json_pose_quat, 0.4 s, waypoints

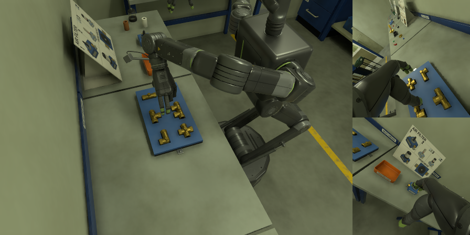R 255 -460 225, 0 0 -100, 100 0 0, 96, tips 15 -12 123, 21 106 124, 4 106 125, -13 107 122, -28 104 102. L 505 87 165, 0 0 -100, 2 -100 0, 81, tips 15 2 125, 24 -94 126, 6 -95 125, -10 -41 64, -22 -40 57. Camera 610 658 835, -17 -58 -80, -96 28 -1
{"right": {"position": [0.255, -0.460, 0.225], "rotation": [0.001, -0.707, -0.707, 0.000], "gripper": 0.096, "thumb": [0.015, -0.012, 0.123], "index": [0.021, 0.106, 0.124], "middle": [0.004, 0.106, 0.125], "ring": [-0.013, 0.107, 0.122], "little": [-0.028, 0.104, 0.102]}, "left": {"position": [0.505, 0.087, 0.165], "rotation": [0.001, 1.000, 0.011, 0.002], "gripper": 0.081, "thumb": [0.015, 0.002, 0.125], "index": [0.024, -0.094, 0.126], "middle": [0.006, -0.095, 0.125], "ring": [-0.010, -0.041, 0.064], "little": [-0.022, -0.040, 0.057]}}

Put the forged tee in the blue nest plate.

{"right": {"position": [0.255, -0.460, 0.224], "rotation": [0.001, -0.707, -0.707, 0.001]}, "left": {"position": [0.485, 0.114, 0.185], "rotation": [0.000, 1.000, 0.010, 0.001], "index": [0.024, -0.095, 0.126], "ring": [-0.010, -0.041, 0.066], "little": [-0.022, -0.040, 0.059]}}
